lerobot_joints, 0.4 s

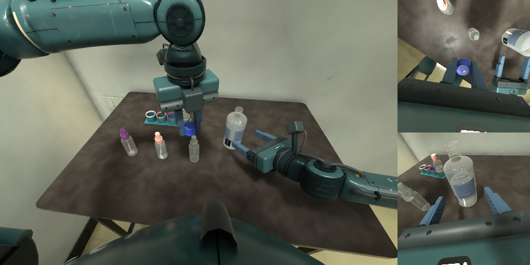R joints 67 64 -97 136 -9 -42 -96, 447 -115 85, 79 51 -34, 54 -84 0, 82. L joints 109 26 -88 110 109 -93 110, 369 51 195, 0 -1 -100, 43 -90 1, 27. Torso joints 267. Base. Head 5 45. Camera 110 7 440, 70 6 -71, 9 -100 0
{"right_j1.pos": 67.1, "right_j2.pos": 63.9, "right_j3.pos": -96.7, "right_j4.pos": 135.9, "right_j5.pos": -9.5, "right_j6.pos": -42.0, "right_j7.pos": -95.5, "right_grip.pos": 75, "left_j1.pos": 108.8, "left_j2.pos": 26.3, "left_j3.pos": -88.3, "left_j4.pos": 110.1, "left_j5.pos": 109.2, "left_j6.pos": -93.2, "left_j7.pos": 110.1, "left_grip.pos": 25, "t1.pos": 267.0, "forward.pos": 0.0, "left.pos": 0.0, "turn_left.pos": 0.0, "pan.pos": 5.0, "tilt.pos": 45.0}

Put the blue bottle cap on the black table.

{"right_j1.pos": 63.4, "right_j2.pos": 62.3, "right_j3.pos": -96.7, "right_j4.pos": 137.8, "right_j5.pos": -15.6, "right_j6.pos": -42.0, "right_j7.pos": -94.3, "right_grip.pos": 55, "left_j1.pos": 105.2, "left_j2.pos": 38.7, "left_j3.pos": -89.3, "left_j4.pos": 125.5, "left_j5.pos": 105.5, "left_j6.pos": -91.3, "left_j7.pos": 106.7, "left_grip.pos": 0, "t1.pos": 267.0, "forward.pos": 0.0, "left.pos": 0.0, "turn_left.pos": 0.0, "pan.pos": 5.0, "tilt.pos": 45.0}
